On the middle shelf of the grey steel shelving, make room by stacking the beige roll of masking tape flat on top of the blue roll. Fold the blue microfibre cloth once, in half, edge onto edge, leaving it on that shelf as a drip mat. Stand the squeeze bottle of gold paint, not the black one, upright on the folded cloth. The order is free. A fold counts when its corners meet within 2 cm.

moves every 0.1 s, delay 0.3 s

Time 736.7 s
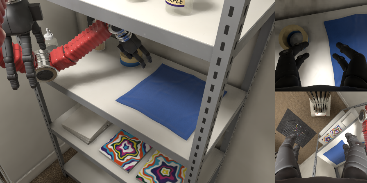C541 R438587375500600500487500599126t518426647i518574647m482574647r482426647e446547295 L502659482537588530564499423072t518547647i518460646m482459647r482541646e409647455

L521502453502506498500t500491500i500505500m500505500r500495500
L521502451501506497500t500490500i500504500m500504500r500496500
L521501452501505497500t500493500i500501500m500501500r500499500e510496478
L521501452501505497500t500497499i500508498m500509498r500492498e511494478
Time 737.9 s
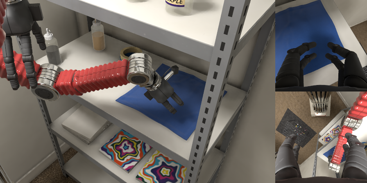C541 R438587375500600500487500599126t518426647i518574647m482574647r482426647e446547295 L532663418552581526545499411031t518525646i518479646m482478646r482522646e424640422

L511500473501503498500
L505499487m500499500
L501498496
hold
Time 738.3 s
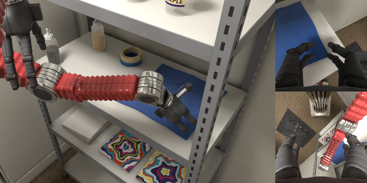C541 R438587375500600500487500599126t518426647i518574647m482574647r482426647e446546295 L541664400556579524539500408034t518525647i518476647m482476647r482524647e429631410

hold
L500508501
L501518502
L500519501499501499500
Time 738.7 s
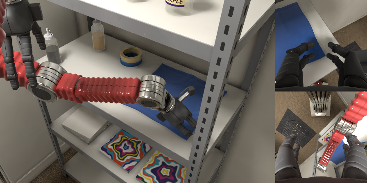C541 R438587375500600500487500599126t518426647i518574647m482574647r482426647e446547295 L542664398557579523538500407034t518525647i518475647m482475647r482524647e430629408

L499515500
L499507500500500500500
hold
hold
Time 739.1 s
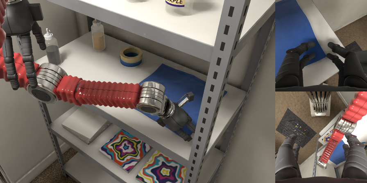C541 R438587375500600500487500599126t518426647i518574647m482574647r482426647e446547295 L542671398557579522537499407034t518525647i518475647m482475647r482524647e430630408

L499499500
hold
L499500500
L499501500
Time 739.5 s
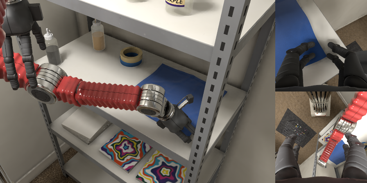C541 R438587375500600500487500599126t518426647i518574647m482574647r482426647e446547295 L542672398557579523537500407034t518525647i518475647m482475647r482524647e430630408

L499501500
L499501500
L499501500
L499501500
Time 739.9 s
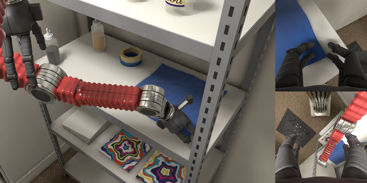C541 R438587375500600500487500599126t518426647i518574647m482574647r482426647e446547295 L542673398557579523537500407034t518525647i518475647m482475647r482524647e430630408

L499502500
L499502500
hold
hold
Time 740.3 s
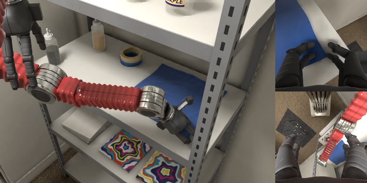C541 R438587375500600500487500599126t518426647i518574647m482574647r482426647e446547295 L542674398557579523537500407034t518525647i518475647m482475647r482524647e430630408

L499502500
hold
Lt500497500i500502500m500503500r500498500
L498502502t500493498i500510497m500509498r500491497
L498502503t500499500i500502500m500501500r500499500
L498502503t500498501i500502501m500502501r500498501
L498501503t500497501i500502501m500502501r500498501
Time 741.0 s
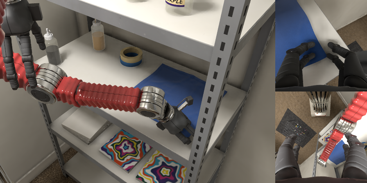C541 R438587375500600500487500599126t518426647i518574647m482574647r482426647e446547295 L542674398557579523537500407034t518525647i518475647m482475646r482524647e430630408

L497501503t500495500i500504500m500502501
L497502504t500494500i500505500m500503501r500495500
L498502504i500505500m500503501r500495500
L497501503t500495500i500505500m500502501
